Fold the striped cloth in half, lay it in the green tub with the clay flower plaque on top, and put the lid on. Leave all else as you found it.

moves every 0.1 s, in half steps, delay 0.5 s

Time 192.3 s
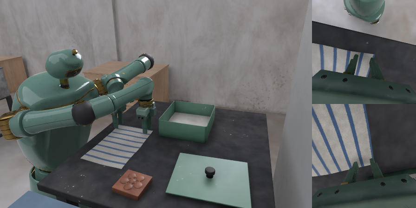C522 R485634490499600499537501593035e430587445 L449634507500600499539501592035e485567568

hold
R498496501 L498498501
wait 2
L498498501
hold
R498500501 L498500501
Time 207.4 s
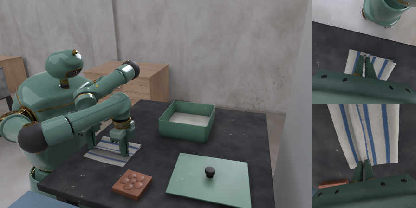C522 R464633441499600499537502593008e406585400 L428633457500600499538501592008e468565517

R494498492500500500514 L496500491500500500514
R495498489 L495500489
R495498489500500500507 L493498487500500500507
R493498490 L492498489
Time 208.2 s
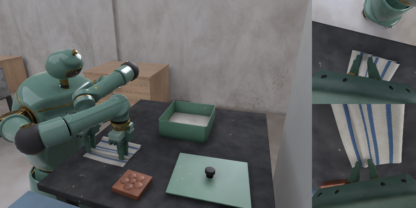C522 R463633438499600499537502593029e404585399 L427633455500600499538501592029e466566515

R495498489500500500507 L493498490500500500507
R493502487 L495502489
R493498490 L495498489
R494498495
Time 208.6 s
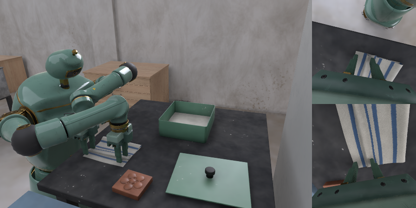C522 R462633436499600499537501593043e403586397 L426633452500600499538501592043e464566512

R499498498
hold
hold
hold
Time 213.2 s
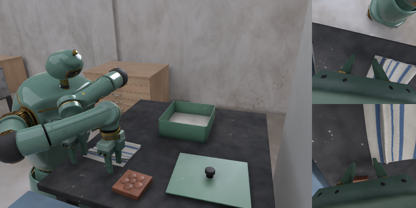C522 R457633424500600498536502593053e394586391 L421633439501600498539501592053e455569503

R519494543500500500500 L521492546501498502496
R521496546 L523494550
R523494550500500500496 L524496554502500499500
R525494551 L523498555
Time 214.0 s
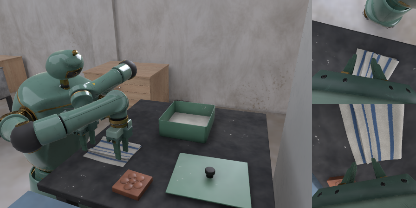C522 R464628439499600499537501593041e405583400 L428628455500600498539502592042e466563517

R518504542 L522502544
R517506537 L520504538
R513512535 L513512535502500499503
R510518527 L510516527
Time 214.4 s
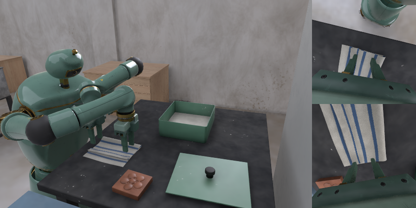C522 R469628451499600499537502593038e412582408 L433628468500600498539502592039e473562527

R508518521500500497503 L510516520502500499496
R505512514 L505510514
R501506509500500500500 L501506509
R501502504500500500496
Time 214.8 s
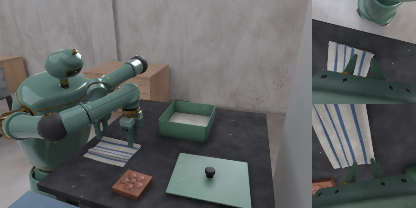C522 R473629458499600499537502593038e417584414 L437629475501600498539502592040e477563535

hold
hold
hold
hold
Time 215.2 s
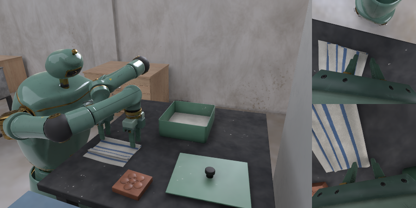C522 R474632461499600499537501593039e419585416 L439632478501600499539501592036e479564537

hold
R500502500 L498502501
R500508500 L498510501
R498512501 L498514501
R498510501 L498512501
R498508501 L498508501
R498506501 L500506500
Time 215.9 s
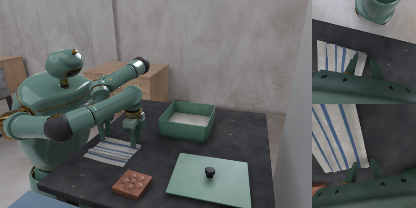C522 R474633461500600499537501593037e419586416 L439633478501600499539501592036e479564537

R497506500 L500506500
L498504501
R498504501 L498504501
R500506500
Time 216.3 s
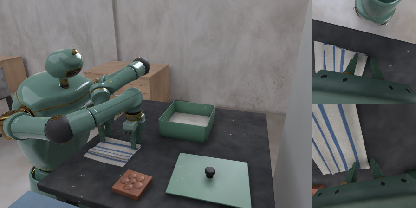C522 R474635461500600499537501593037e419587415 L439635478501600499539501592036e480566536

R500504500
hold
hold
hold
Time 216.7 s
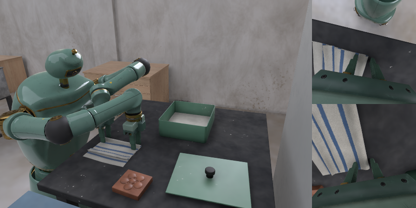C522 R474636461500600499537501593037e419587415 L439636478501600498539501592036e480566536

R499504498501500502496 L498502501500500500497
L499502498
R498504497500500500496 L498502497500500500496
R498504497 L498504497
R498504497502500499497 L498504497502500499497
R498504497 L498502497
R498504497501500502497 L498502497502500499497
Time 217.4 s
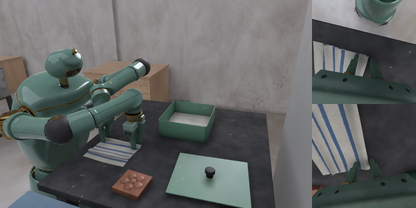C522 R474636461499600499537502593032e419587415 L438636478501600498538502592032e480566536

R498504497 L498504497
R498504497500500500496 L498504497500500500496
R496504495 L498502497
R496504495500500500497 L498502497501500502497
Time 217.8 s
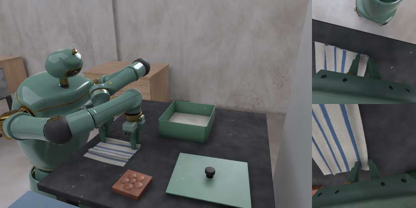C522 R474636460500600499537501593023e419587414 L438636477501600498538501592022e480566535

L498504497
R498504497501500502497 L498504497500500500497
R496504495 L498502497
R498504494500500500497 L498502497502500499497
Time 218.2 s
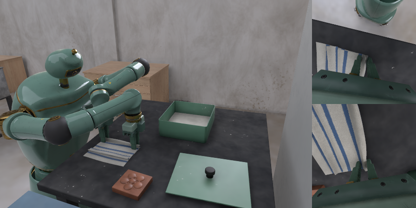C522 R473636460500600499537501593018e418587414 L438636477501600498538501592018e479566535

L496504495
R498504497 L498504497500500500495
hold
R499506498 L500502500
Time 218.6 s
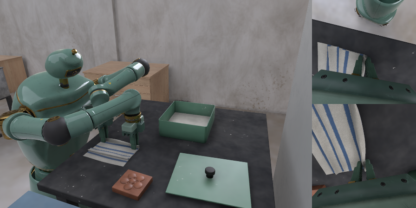C522 R473636459500600499537501593012e418587413 L437636476500600498538502592011e479566534

hold
R499504498
L500504500
R499504498501500502495
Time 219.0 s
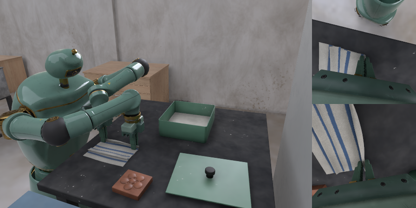C522 R473636458500600499537501593009e418587413 L437636475500600498538501592003e479566533

hold
R500506500
L500502500
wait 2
R500504500
R500502500 L500500500
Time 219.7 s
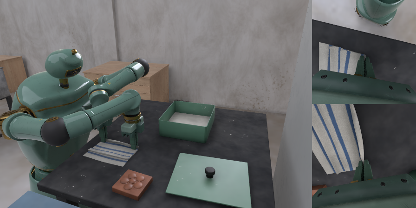C522 R473636458499600499537501593004e417587413 L437636475500600499539501592003e479566533

R500498500500502500500 L500496500500502500500
R500494500 L500490500
R498488501 L498486501500502500500
R498482501500502500500 L498482501500502500500
R497478500500504500500 L498480501500504500500
R499476498500506500500 L501478502500506500500
R499474498499508498500 L501474502502508499500
R497472500498508501500 L501472504502510499500
R496468498500512500500 L504472505502512499500
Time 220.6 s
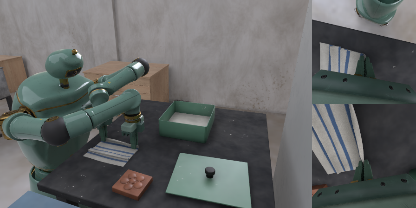C522 R473634458499600499538501592004e417586413 L437634475500600498540501592003e478565534

R498468497500516500500 L507470507500514500500
R497468492500518500500 L510468510502520499500
R494470492502522499500 L512470513502524499500
R492470489503526498500 L514470517503526498500
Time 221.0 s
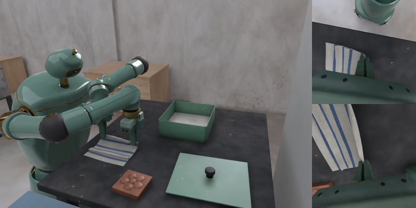C522 R473629458500600499542501591004e417582413 L438629476501600499544501590003e477562535

R493470487503528498500 L518470519503526498500
R493470487502528499500 L520472520503528498500
R492472489502530499500 L521472522503530498500
R491474491502530496500 L520472520504530495500
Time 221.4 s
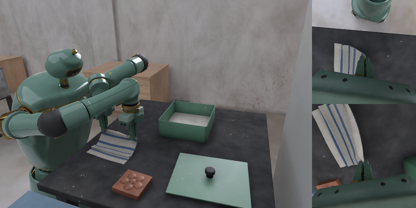C522 R472622456500600500555501584004e415579413 L440622478501600499557500582003e478561539

R491474491504528495500 L520474518504528495500
R489474491504530495500 L522476516505530494500
R489476491503532493500e489504485 L523476515504530492500
R487476492503532490500 L525476514503532490500
